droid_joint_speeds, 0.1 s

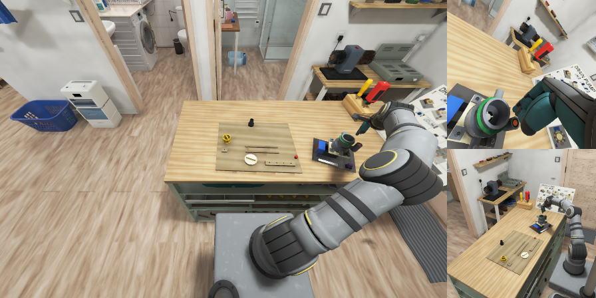R joints 67 44 33 65 -28 40 8, 482 -437 166, 0 0 -100, 74 -67 0, 0, tips 18 37 68, 15 38 104, 5 36 62. Torso joints 590. Base. Head 0 53. Camera 13 158 674, 60 0 -80, 0 -100 0

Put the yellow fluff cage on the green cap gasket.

[-0.16, 0.07, -0.03, -0.23, -0.02, 0.14, 0.05, 1.00, 0.000, 0.000, 0.000, 0.000, 0.000, 0.000, 0.000, 0.000, 0.000, 0.000, 0.000, 0.000, 0.00, 0.00, 0.00]
